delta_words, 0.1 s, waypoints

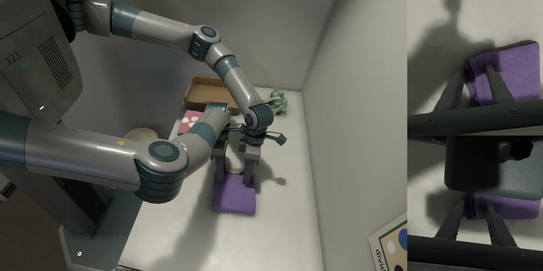R 61 749 491, 8 97 -21, -21 -19 -96, 44. L 154 748 475, -4 98 -19, -19 -20 -96, 44. Base. Camera 772, -1 74 67, 100 1 0

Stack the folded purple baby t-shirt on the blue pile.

R down 7 away 1 tipright 1 L down 7 tipaway 0 B500500500
